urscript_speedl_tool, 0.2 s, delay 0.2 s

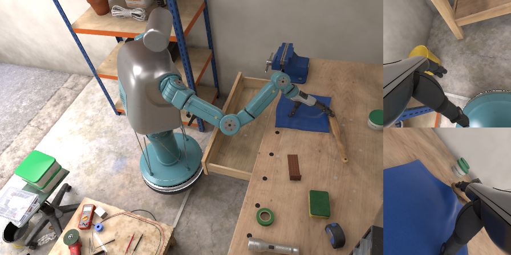R 338 1069 899, 7 99 -13, 92 -11 -38, 96, tips -6 -20 115, 28 142 98, 4 154 102. L -210 1423 1231, -26 96 -12, -88 -28 -38, 96, tips 15 12 123, 21 -106 124, 4 -106 125. Camera 1960, -13 76 64, 98 17 0

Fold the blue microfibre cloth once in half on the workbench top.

speedl(in_tool([0.000, 0.000, 0.000, -0.02, -0.01, 0.01]), a=5) # right
rq_move(0) # right
set_thumb([0.000, 0.000, 0.000]) # right
set_index([-0.015, 0.014, -0.008]) # right
set_middle([0.000, 0.000, 0.000]) # right
speedl(in_tool([0.000, 0.000, 0.000, 0.00, 0.00, 0.00]), a=5) # left
rq_move(0) # left
set_thumb([0.000, 0.000, 0.000]) # left
set_index([0.000, 0.000, 0.000]) # left
set_middle([0.000, 0.000, 0.000]) # left
